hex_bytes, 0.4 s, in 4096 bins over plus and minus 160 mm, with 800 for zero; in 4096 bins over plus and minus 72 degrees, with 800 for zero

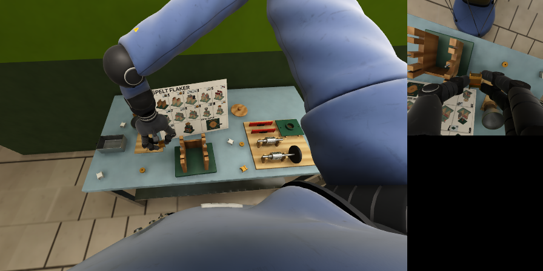R -185 564 328, -1 100 0, -95 0 -32, 21, tips 0 -22 176, 15 21 178, -15 21 178. Base. Camera 776, 0 84 54, 100 0 0

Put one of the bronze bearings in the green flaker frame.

7E357086F8038038C7F5F800800800800800800800800800800800800
